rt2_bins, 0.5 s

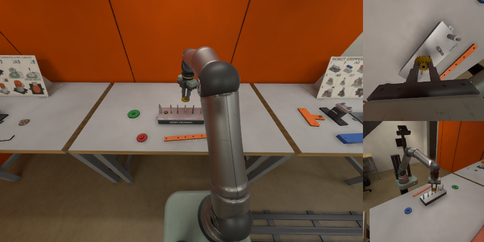R 611 113 160, -6 7 -100, -73 -68 0, 26. Camera 11 149 615, 66 -1 -75, -2 -100 0

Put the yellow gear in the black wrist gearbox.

0 107 192 131 128 128 128 255
